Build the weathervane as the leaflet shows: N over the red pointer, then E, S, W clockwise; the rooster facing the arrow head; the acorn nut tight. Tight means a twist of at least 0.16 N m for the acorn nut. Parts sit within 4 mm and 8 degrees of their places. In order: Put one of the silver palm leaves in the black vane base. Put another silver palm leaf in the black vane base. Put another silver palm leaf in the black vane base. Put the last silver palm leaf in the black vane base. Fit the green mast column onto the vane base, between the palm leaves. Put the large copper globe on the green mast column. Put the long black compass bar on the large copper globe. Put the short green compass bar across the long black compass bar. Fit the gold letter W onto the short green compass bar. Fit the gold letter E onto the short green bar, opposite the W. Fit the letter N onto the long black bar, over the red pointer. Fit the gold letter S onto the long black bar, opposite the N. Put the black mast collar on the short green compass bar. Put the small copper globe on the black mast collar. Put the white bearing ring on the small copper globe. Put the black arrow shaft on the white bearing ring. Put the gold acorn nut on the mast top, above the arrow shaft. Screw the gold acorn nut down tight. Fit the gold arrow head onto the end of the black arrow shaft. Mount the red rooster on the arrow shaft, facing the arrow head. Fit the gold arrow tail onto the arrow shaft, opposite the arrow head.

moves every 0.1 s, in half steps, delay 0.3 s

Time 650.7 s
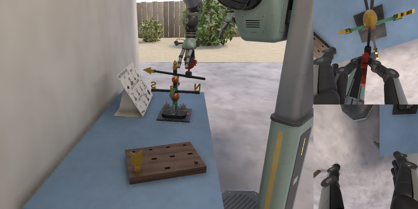C521 R621540649500600500401500516126t500425645i523574647m500574647r477574647e690455629 L542570578495600492557509581003t500512644i523422645m500491647r477422645e514449535

L492498487500516500500
L493500489500516500500e489508495
L493500489500514500500e483514493
L492500487500514500500e488510492
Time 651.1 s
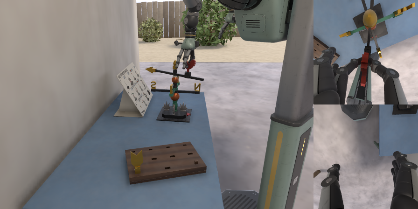C521 R621540649500600500401500516126t500425645i523574647m500574647r477574647e690455629 L541570576495600492566509575003t500512644i523422645m500491647r477422645e513448533

L491500489500514500500
L491498489500514500500
L493498489500514500500
L493500489500516500500
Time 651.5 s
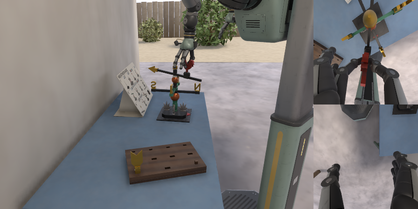C521 R621540649500600500401500516126t500425645i523574647m500574647r477574647e690455628 L539570574494600493574509566003t500512644i523422645m500491647r477422645e511449531

L491500489500516500500e487508494
L491500489500514500500e482514490
L490500491500514500500e484512491
L490498491500514500500
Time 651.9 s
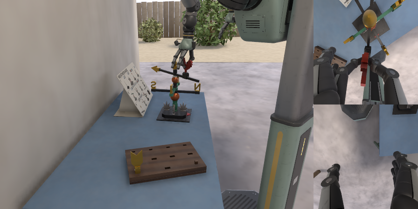C521 R621540649500600500401500516126t500425645i523574647m500574647r477574647e690455629 L537570572493600494581509557003t500512644i523422645m500491647r477422645e509449530

L490498491500514500500
L490498491500514500500
L490498491500514500500
L490500493500514500500
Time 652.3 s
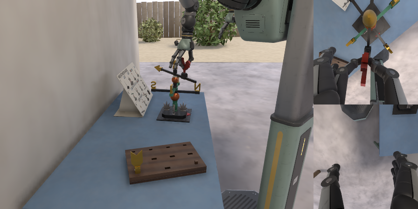C521 R621540649500600500401500516126t500425645i523574647m500574647r477574647e690455629 L535570571492600494587509548003t500512644i523422645m500491647r477422645e507450528

L488500492500514500500
L488500492500514500500e490504491
L488500492502514501500e486512490
L490500493500516500500e486514491
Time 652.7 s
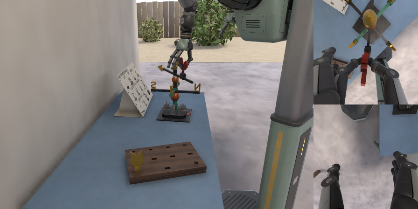C521 R621540649500600500401500516126t500425645i523574647m500574647r477574647e690455629 L533570570492600495592509538003t500512644i523422645m500491647r477422645e506449526

L488500492500516500500e488510492
L490500493500514500500e492506493
L492500493500514500500
L489500495500514500500
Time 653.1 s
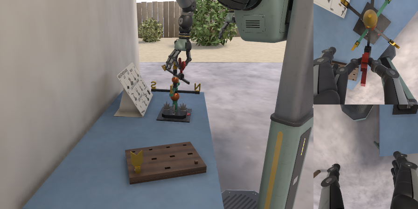C521 R621539649500600500401500516126t500425645i523574647m500574647r477574647e690455629 L530570569491600496596509527003t500512644i523422645m500491647r477422645e503451524

L489498495500514500500
L487498494500514500500e492506493
L487500494500514500500e486512490
L489500495500514500500e486514490
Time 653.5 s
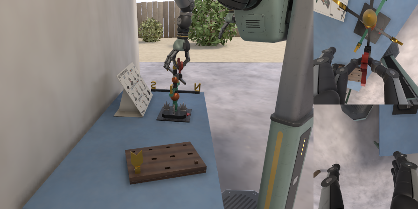C521 R621540649500600500401500516126t500425645i523574647m500574647r477574647e690455629 L528570568491600497598509517003t500512644i523422645m500491647r477422645e502451522

L489498495500516500500e490510491
L489498496500516500500
L489500496502514501500
L490498497502514501500
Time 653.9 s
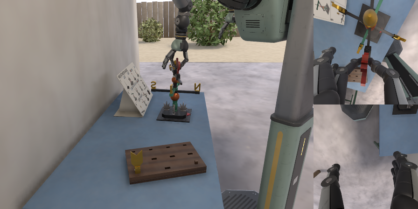C521 R621540649500600500401500516126t500425645i523574647m500574647r477574647e690455629 L525570568491600498599509506003t500512644i523422645m500491647r477422645e499453519

L490498497500514500500
L488498498500514500500
L488498498500514500500
L489498496500514500500m500530482
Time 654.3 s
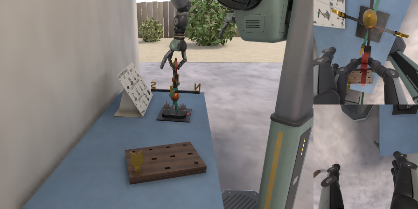C521 R621540649500600500401500516126t500425645i523574647m500574647r477574647e690455629 L523570568491600500599509494003t500512644i523422645m500491647r477422645e499452518

L489498496500514500500
L490498499500512500500
L494498498500510500500
hold
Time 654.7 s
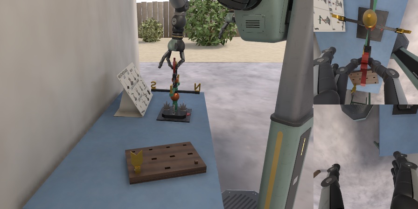C521 R621540649500600500401500516126t500425645i523574647m500574647r477574647e690455629 L520570568491600500598509484003t500512644i523422645m500491647r477422645e498452516

hold
L499500496
hold
L501500496500498500500
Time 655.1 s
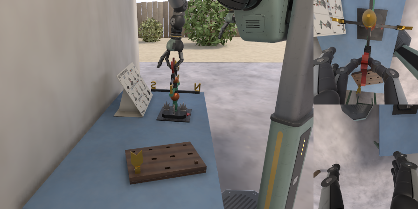C521 R621540649500600500401500516126t500425645i523574647m500574647r477574647e690455629 L519570568491600501597509478003t500512644i523422645m500491647r477422645e498452516

L503502497500496500500
hold
L501500496500498500500
L501500496500496500500
hold
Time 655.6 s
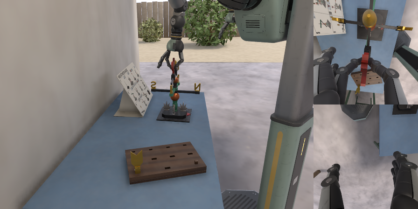C521 R621540649500600500401500516126t500425645i523574647m500574647r477574647e690455629 L520570569491600501598509480003t500512644i523422645m500491647r477422645e498452516

L502500494500498500500
hold
hold
hold
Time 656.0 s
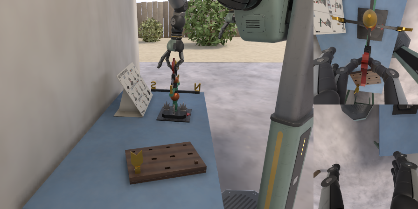C521 R621540649500600500401500516126t500425645i523574647m500574647r477574647e690455629 L520570568491600500598509482003t500512644i523422645m500491647r477422645e498452517

L499500497
L497500497500502500500
L497502497500504500500
L497502497500504500500
L497502497500504500500
L497500497500504500500
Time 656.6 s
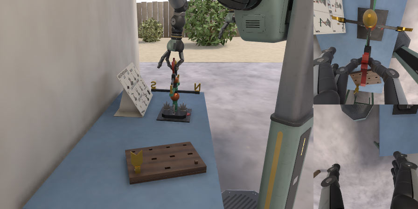C521 R621540649500600500401500516126t500425645i523574647m500574647r477574647e690455629 L520570568491600500598509481003t500512644i523422645m500491647r477422645e498452517

hold
Lt500487495m500523488
Lt500496499m500508497
Lt500501500m500500501
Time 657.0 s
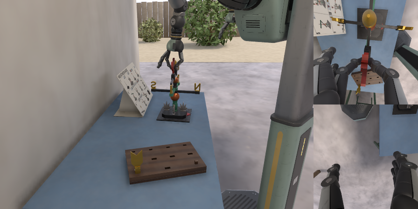C521 R621540649500600500401500516126t500425645i523574647m500574647r477574647e690455629 L519570569491600501597509478003t500512644i523422645m500491647r477422645e498452516

Lm500499500
hold
L499502497502500501500t500501500m500500499
Lt500503499m500498499
Lt500507499i500492496m500492499r500492496
L501498496t500512499i500486493m500489499r500484491
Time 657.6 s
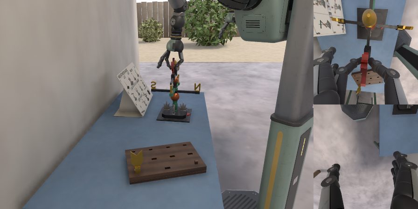C521 R621540649500600500401500516126t500425645i523574647m500574647r477574647e690455629 L519570569491600501597509478008t500514645i523422645m500488647r477422645e498452516

Lt500512500i500486492m500488500r500484490
Lt500512501i500487491m500489501r500485490
Lt500507501i500488491
Lt500503500m500496500r500493495
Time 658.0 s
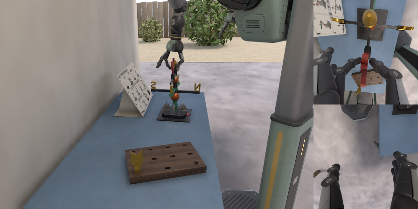C521 R621540649500600500401500516126t500425645i523574647m500574647r477574647e690455629 L519570569490600501597510478023t500521644i523412640m500481646r477412639e498452516

Lt500501500i500494495
Lr500498498
hold
hold
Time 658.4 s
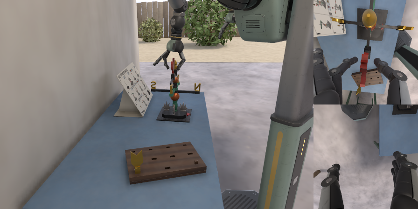C521 R621540649500600500401500516126t500425645i523574647m500574647r477574647e690455629 L519570569490600501597510478040t500529645i523400631m500472647r477399630e498452516

L499490496r500497497
L500478494
L500462494
L500450494
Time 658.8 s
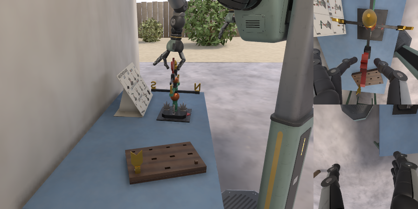C521 R621540649500600500401500516126t500425645i523574647m500574647r477574647e690455629 L519570569490600501597510478040t500529645i523398629m500472647r477400632e498452516

L498442493500498500500
L499442491500494500500
L499452489500486500500
L498460487498476499500e507478485
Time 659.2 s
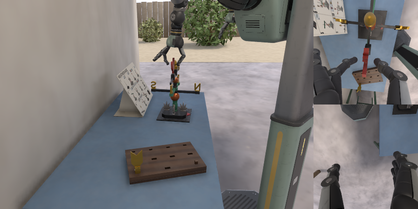C521 R621540649500600500401500516126t500425645i523574647m500574647r477574647e690455629 L519561568490600501597510478040t500529645i523398629m500472647r477400631e498446511

L497466484498472499500e504482487
L497472484500470500500e500488487
L498474487500470500500
L498478487500474500500
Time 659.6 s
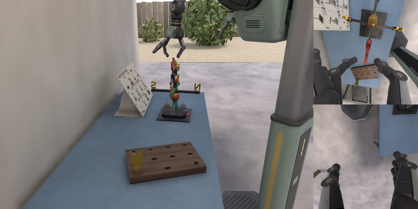C521 R621540649500600500401500516126t500425645i523574647m500574647r477574647e690455629 L519551566490600500599510491040t500529645i523398629m500472647r477400631e499441507

L497484489500482500500
L498488493500488500500
hold
hold
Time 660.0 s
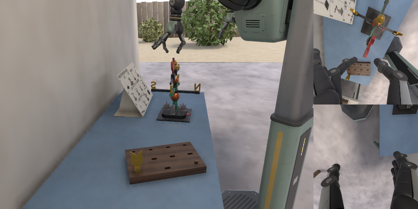C521 R621540649500600500401500516126t500425645i523574647m500574647r477574647e690455629 L518546563491600498599510512040t500529645i523398629m500472647r477400631e499439504

hold
hold
L497500491500494500500
L493502483500488500500
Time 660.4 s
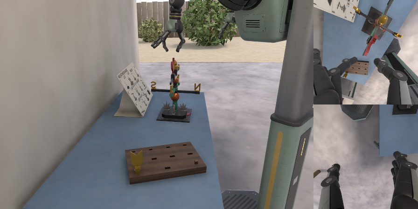C521 R621540649500600500401500516126t500425645i523574647m500574647r477574647e690455629 L518545563491600497598510516040t500529645i523398629m500472647r477400631e499439504

L488506471503478499500
L481508461503470499500
L476510455500466500500
L477510453500462500500
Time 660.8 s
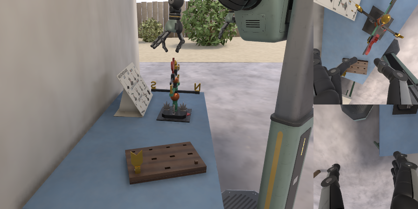C521 R621540649500600500401500516126t500425645i523574647m500574647r477574647e690455629 L517546560491600497596509525040t500529645i523398629m500472647r477400631e497440501

L479510454501462498500
L478508456501462498500e487510460
L479508454500462500500
L481510452502462501500
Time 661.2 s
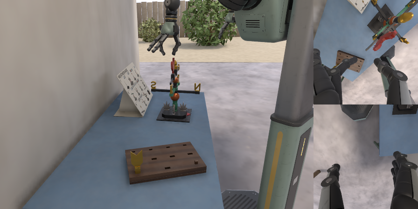C521 R621540649500600500401500516126t500425645i523574647m500574647r477574647e690455629 L512548551493600495586508551040t500529645i523398629m500472647r477400631e493443492

L481510452502462501500
L479510452500462500500
L477510453500462500500
L476512455500462500500
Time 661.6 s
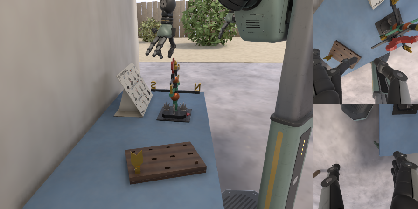C521 R621540649500600500401500516126t500425645i523574647m500574647r477574647e690455629 L507551541495600495568507573040t500529645i523398629m500472647r477400631e490446482

L478512456500462500500
L479512454502462501500
L479510454502462501500e498518451
L479510452500462500500
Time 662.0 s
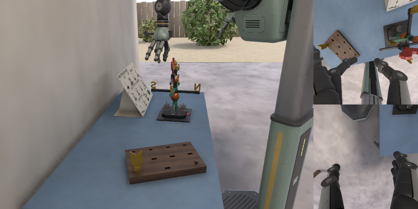C521 R621540649500600500401500516126t500425645i523574647m500574647r477574647e690455629 L502553531497600494543507590040t500529645i523398629m500472647r477400631e488451471

L481510454500462500500
L482512457500462500500
L483516459500462500500
L485516462500462500500
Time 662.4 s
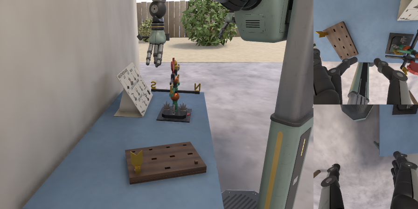C521 R621539649500600500401500516126t500425645i523574647m500574647r477574647e690455629 L497556521499600494516506599040t500529645i523398629m500472647r477400631e488456459

L486516464501462498500
L488518465501462498500
L490520465501460498500
L492520466500462500500
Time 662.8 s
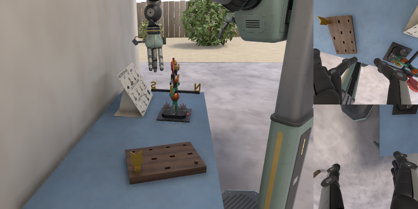C521 R621539649500600500401500516126t500425645i523574647m500574647r477574647e690455629 L494560513502600495487506599040t500529645i523398629m500472647r477400631e488463449

L492520464500462500500e509544463
L492518466501462498500e511548459
L492518466501462498500e512544460
L494520467503462499500e518536464
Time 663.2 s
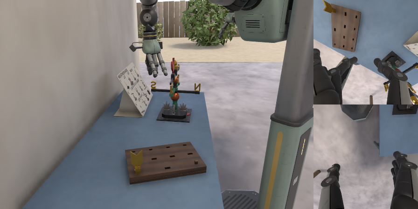C521 R621540649500600500401500516126t500425645i523574647m500574647r477574647e690455629 L491564506504600496458506591040t500529645i523398629m500472647r477400631e490472440

L494522467503462499500e519536464
L493518469503462499500
L494518467500462500500
L494520467500462500500
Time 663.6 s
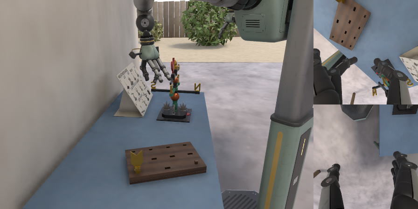C521 R621540649500600500401500516126t500425645i523574647m500574647r477574647e690455629 L489569499507600499434505575040t500529645i523398629m500472647r477399631e495482430

L494522467503462499500
Re497500501 L493520469503462499500e524510470
L494520467503462499500e523502472
L494522465502462501500e523502472
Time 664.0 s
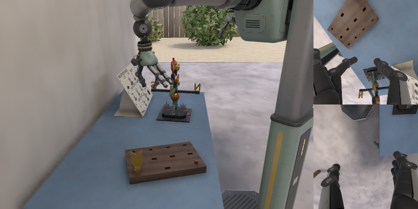C521 R621539649500600500401500516126t500425645i523574647m500574647r477574647e690455629 L488574492508600502415505552040t500529645i523398629m500472647r477399631e500488422

L493520469502462501500e525502472
L494520467502462501500t500501500
L493520469502460501500
L493518469503462499500e522496477
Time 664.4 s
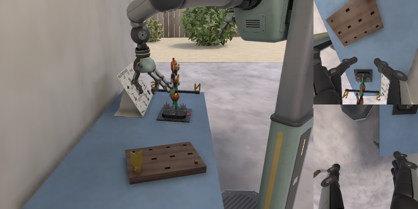C521 R621539649500600500401500516126t500425645i523574647m500574647r477574647e690455629 L486579485507600506404505526040t500529645i523398629m500472647r477399631e506488416

L493518469502462501500
L493520469502462501500
L493520469504462501500
L494522467504464501500
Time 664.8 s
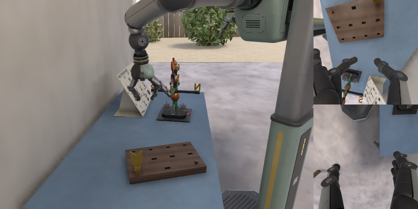C521 R621540649500600500401500516126t500425645i523574647m500574647r477574647e690455629 L484583478505599509400505497041t500530645i523398629m500472647r477399631e512488410

L496522467502462501500
L496520467502462501500
L493518469501462503500e527508481
L493520469501462503500e526510483
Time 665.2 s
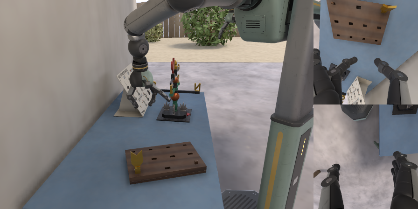C521 R621539649500600500401500516126t500425645i523574647m500574647r477574647e690455629 L482588472502599512405506468041t500530645i523398629m500472647r477399631e517488406

L493520469504462501500e523508486
L494520467504462501500m500499500e523504486
L496520465501462503500e523508486
L495518469501462503500e523510488
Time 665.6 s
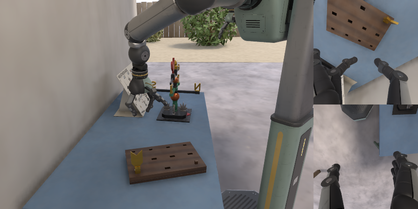C521 R621539649500600500401500516126t500425645i523574647m500574647r477574647e690455629 L479593465497599514419506442041t500530645i523398629m500472647r477399631e523490402

L497518470501462503500e523508488
L497518470503462505500
L497522468503462505500
L497520468503462505500
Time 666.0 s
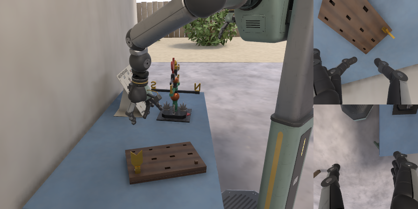C521 R621539649500600500401500516126t500425645i523574647m500574647r477574647e690455629 L478597458492599513439505421042t500530645i523398629m500471647r477399631e528492400

L498518466503462505500e526514489
L500520466503462505500e528516490
L499520468503462505500e523516493
L499520468501462504500e521514494
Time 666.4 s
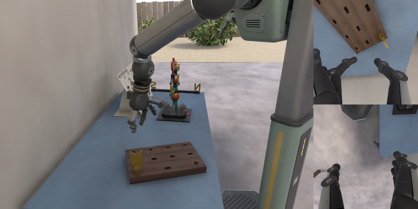C521 R621540649500600500401500516126t500425645i523574647m500574647r477574647e690455629 L477602451485598512464505407042t500530645i523398629m500471647r477399631e534493397

L499520468500462506500
L497518470500462506500
L500526466500462506500
L501536471500464506500
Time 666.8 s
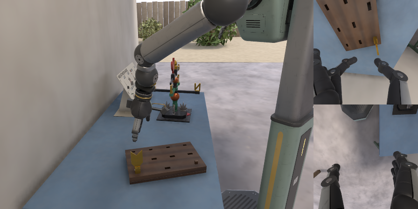C521 R620539649500600500401500516126t500425645i523574647m500574647r477574647e689455629 L476607444478597507492506400042t500530645i523398629m500471647r477399631e539497395

L500556479499474504500e498534506
L498568485499486502500e496548511
L499556491e536580511
L503536497e551582512
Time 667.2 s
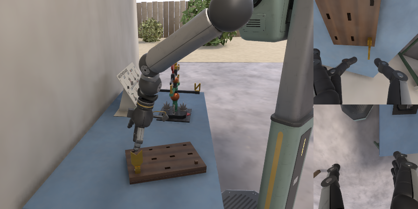C521 R621539649500600500401500516126t500425645i523574647m500574647r477574647e690455629 L476616438474596501518505402042t500530645i523398629m500471647r477399631e540502396

L508518502e529546509
hold
hold
hold
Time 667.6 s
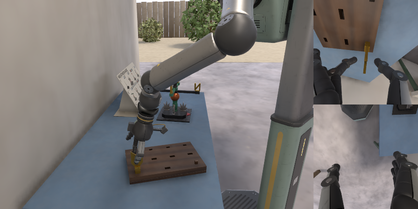C521 R621539649500600500401500516126t500425645i523574647m500574647r477574647e690455629 L475625437473596500520506402042t500530645i523398629m500471647r477399631e547516398

hold
hold
L502498501
hold
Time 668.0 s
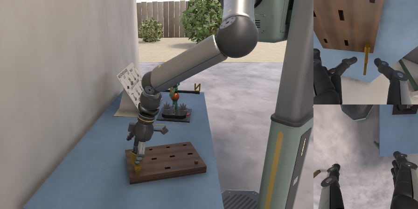C521 R621540649500600500401500516126t500425645i523574647m500574647r477574647e689455629 L475625437473596500519506402042t500530645i523398629m500471647r477399631e547516398

hold
L502498501
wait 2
L503502499e506510502
L503506499t500499500m500502500r500498498e511518505
L503512499t500497500i500501501m500505499e520532510
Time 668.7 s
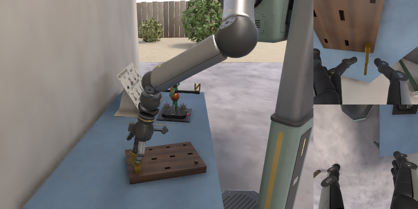C521 R621539649500600500401500516126t500425645i523574647m500574647r477574647e690455629 L475625438473596500519506402042t500530645i523398629m500471647r477399631e547516398

L503518499t500499500i500499500m500501500e527544515
L504522499t500498500m500503500e528548517
L504524499t500494499i500503503m500510498r500499499e526546518
L503526497t500498500i500501500m500502500r500497497e523542520
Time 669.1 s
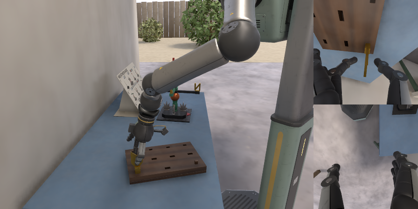C521 R621539649500600500401500516126t500425645i523574647m500574647r477574647e689455629 L476627437473596500519506402038t500529645i523398629m500474646r477400632e551522400

L505528497t500495499i500502501m500506499r500498498e521538521
L504524499t500500501i500498498m500498501r500497497e515530519
L504520501t500499500i500499499m500502500e512524516
L503514499t500500501i500498499m500498501r500497498e509518511
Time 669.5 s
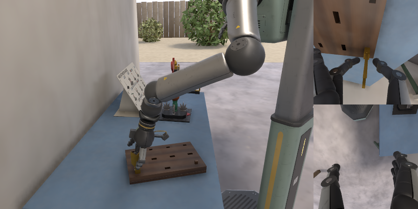C521 R621539649500600500401500516126t500425645i523574647m500574647r477574647e690455629 L476633437473596500519506402030t500526644i523399631m500479646r477401632e556532404

L503508499e505510506
Lr500496496e501504503
hold
Lm500499500
